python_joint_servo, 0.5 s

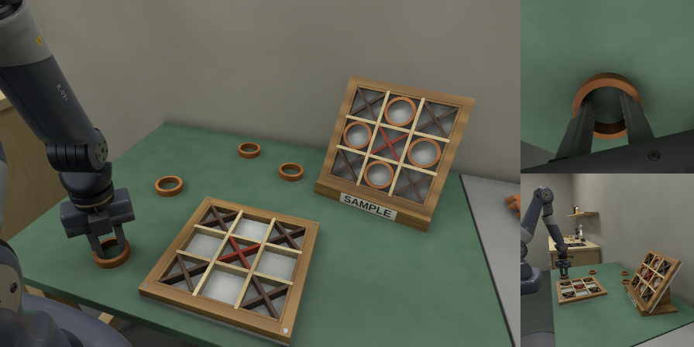R joints -20 38 122 1 20 -26, 326 97 17, -1 0 -100, 71 -70 -1, 30. Torso joints 525. Base. Camera -3 -308 506, 78 25 -57, 32 -95 2
arm.servo_j([-0.345, 0.660, 2.137, 0.013, 0.352, -0.461])
arm.gripper.move(0.030)
torso.move(0.525)
base.move(0.000, 0.000, 0.000)

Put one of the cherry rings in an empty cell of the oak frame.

arm.servo_j([-0.333, 0.556, 2.139, 0.010, 0.453, -0.470])
arm.gripper.move(0.033)
